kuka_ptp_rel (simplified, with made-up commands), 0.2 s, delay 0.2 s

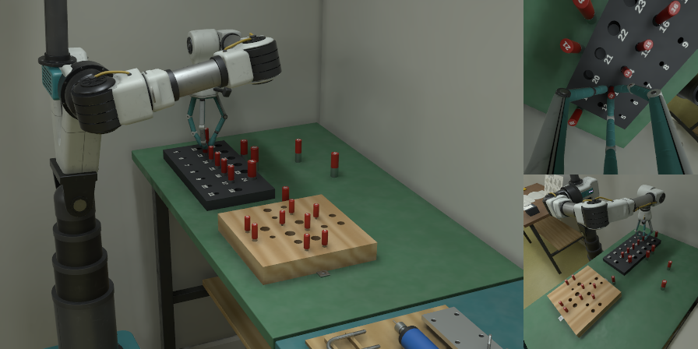R joints 103 5 -99 92 -81 82 85, 416 149 922, 0 0 -100, -100 -2 0, 15, tips 0 -14 199, 12 7 199, -12 7 199. Torso joints 316. Base. Camera -356 -1986 1819, 37 84 -40, 91 -41 0

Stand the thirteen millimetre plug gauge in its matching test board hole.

PTP_REL {A1 0.11, A2 0.03, A3 0.09, A4 0.14, A5 0.10, A6 0.08, A7 0.10}
GRIP(10.4)
SET_thumb({thumb_x 0.0, thumb_y 1.5, thumb_z 0.0})
SET_index({index_x 4.0, index_y 1.3, index_z 0.2})
SET_middle({middle_x -3.6, middle_y 2.7, middle_z 0.1})
